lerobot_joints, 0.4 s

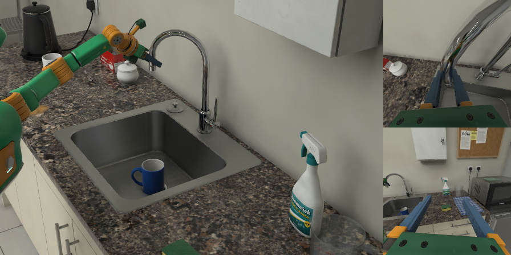R joints -2 51 94 130 -51 95 8, 248 -251 1245, 81 58 -7, 57 -81 -13, 80. L joints 114 86 -82 49 -128 66 18, 318 696 1129, 37 68 -63, 87 -49 -3, 24. Torso joints 822. Camera 811 -968 1859, -18 85 -49, 98 22 1
{"right_j1.pos": -1.8, "right_j2.pos": 50.8, "right_j3.pos": 94.1, "right_j4.pos": 129.5, "right_j5.pos": -51.5, "right_j6.pos": 94.8, "right_j7.pos": 8.4, "right_grip.pos": 100, "left_j1.pos": 114.0, "left_j2.pos": 86.1, "left_j3.pos": -82.1, "left_j4.pos": 49.0, "left_j5.pos": -127.7, "left_j6.pos": 66.0, "left_j7.pos": 18.0, "left_grip.pos": 29, "t1.pos": 822.5}

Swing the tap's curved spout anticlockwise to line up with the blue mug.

{"right_j1.pos": -1.9, "right_j2.pos": 50.7, "right_j3.pos": 94.0, "right_j4.pos": 129.0, "right_j5.pos": -51.6, "right_j6.pos": 95.1, "right_j7.pos": 8.0, "right_grip.pos": 100, "left_j1.pos": 111.9, "left_j2.pos": 97.5, "left_j3.pos": -81.5, "left_j4.pos": 80.2, "left_j5.pos": -127.2, "left_j6.pos": 76.2, "left_j7.pos": 30.1, "left_grip.pos": 24, "t1.pos": 822.6}
